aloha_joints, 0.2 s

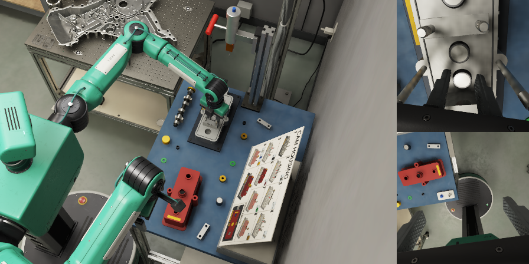R joints 126 15 -79 78 -58 115 -107, 501 -18 524, 0 0 -100, 0 -100 0, 110. L joints 80 84 -90 100 87 -81 91, 491 563 57, -1 0 -100, 96 -27 -1, 34. Torso joints 627. Base. Camera 747 -351 1672, -16 45 -88, 94 34 1
[1.404, 1.462, -1.567, 1.745, 1.525, -1.417, 1.588, 0.31, 2.198, 0.260, -1.382, 1.353, -1.004, 1.999, -1.862, 1.00, 0.627, 0.000, 0.000, 0.000]

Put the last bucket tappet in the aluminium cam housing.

[1.421, 1.466, -1.548, 1.750, 1.533, -1.452, 1.588, 0.31, 2.198, 0.260, -1.382, 1.354, -1.004, 1.999, -1.862, 1.00, 0.627, 0.000, 0.000, 0.000]
